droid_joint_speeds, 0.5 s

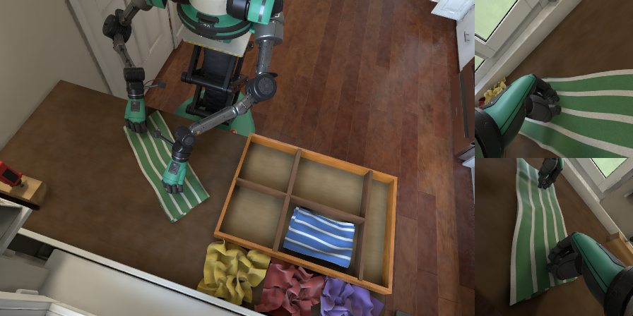R joints 29 42 -36 117 27 -69 29, 495 -143 746, 0 0 -100, 96 30 0, 8, tips 15 35 124, 21 58 126, 4 58 125, -12 59 121, -28 61 109. L joints 70 16 -64 62 33 -59 41, 689 69 746, -1 0 -100, -100 8 1, 8, tips 16 -35 124, 21 -58 125, 4 -59 125, -12 -59 122, -28 -61 109. Torso joints 191. Base. Camera 1046 359 1764, -47 -8 -88, -30 95 7

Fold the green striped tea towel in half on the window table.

[-0.09, -0.26, -0.14, 0.17, -0.56, -0.41, 0.54, 0.90, 0.000, 0.000, 0.000, 0.000, 0.000, 0.000, 0.000, 0.000, 0.000, 0.000, 0.000, 0.000, 0.000, 0.000, 0.000, 0.07, -0.12, 0.04, -0.29, 0.35, 0.20, -0.68, 1.00, -0.001, -0.014, -0.004, -0.001, 0.012, -0.003, 0.000, 0.003, -0.003, 0.000, 0.010, 0.000, 0.000, 0.010, 0.000, 0.000, 0.000, 0.000, 0.000]
